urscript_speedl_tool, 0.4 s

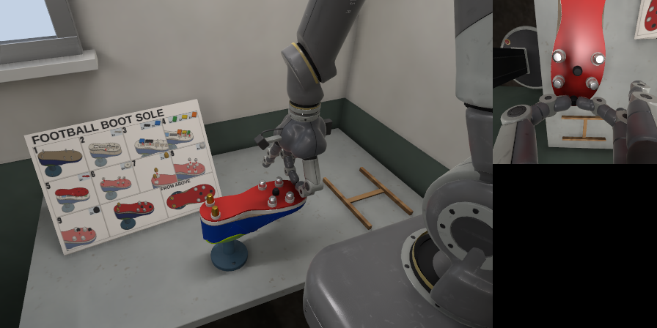R 105 481 577, 0 100 0, -35 0 94, 8, tips 0 -18 159, 30 106 172, 0 13 161, -30 94 176. Base. Camera 656, -1 59 81, 100 2 0

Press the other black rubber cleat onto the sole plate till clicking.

speedl(in_tool([0.001, -0.001, 0.021, 0.00, 0.00, 0.00]), a=5)
rq_move(255)
set_thumb([0.000, 0.004, 0.000])
set_index([0.000, 0.001, -0.003])
set_middle([0.000, 0.000, 0.000])
set_ring([0.000, 0.000, 0.000])
set_base([0.000, 0.000, 0.000])
